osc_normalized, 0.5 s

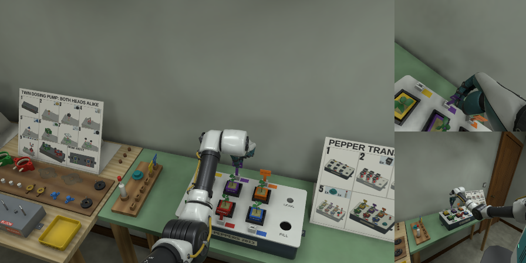R 654 -460 163, 4 -1 -100, 96 -28 4, 0, tips 14 40 124, 23 53 125, 6 52 126, -10 43 56, -22 42 51. Base. Camera -202 -389 997, 78 6 -63, 3 -100 -6

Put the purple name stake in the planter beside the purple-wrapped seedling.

[-0.002, 0.000, -0.060, 0.000, 0.000, 0.000, 1.00, -0.002, -0.075, 0.025, 0.009, 0.042, 0.016, 0.006, 0.045, 0.023, 0.000, 0.000, 0.000, 0.000, 0.000, 0.000, 0.000, 0.000, 0.000]
